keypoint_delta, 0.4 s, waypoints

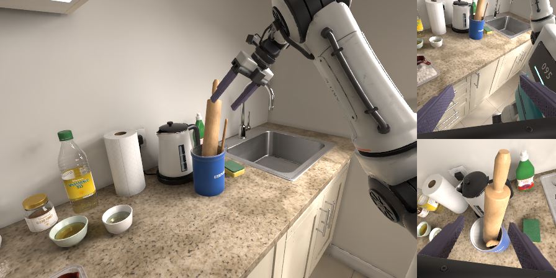R 51 137 712, -60 75 28, 76 42 50, 85. L 22 149 -68, 10 53 84, 96 -26 6, 128. Camera 464, -1 35 94, 100 4 0

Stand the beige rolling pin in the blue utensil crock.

R555548477492488479471487505 L501500500499499500499499500
